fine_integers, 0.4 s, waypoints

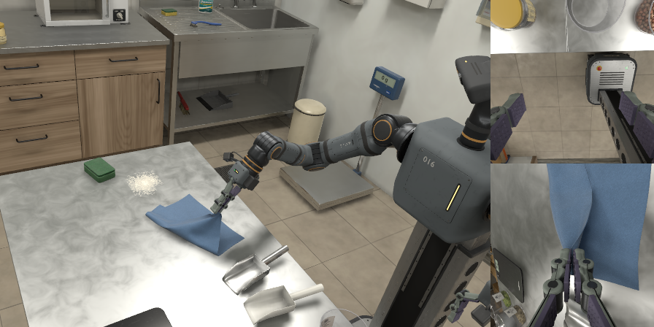R 569 -344 97, 62 1 -79, -78 -10 -61, 2. L 402 337 239, 0 0 -100, 0 -100 0, 106. Camera 1118 483 900, -50 -67 -54, -84 52 14
56853,-34435,9701,-19375,17480,-6561,216,40176,33655,23853,-31408,0,29,10600

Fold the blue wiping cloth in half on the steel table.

55281,-32986,9287,-18418,17758,-6726,555,40176,33661,23843,-31411,-2,13,10600
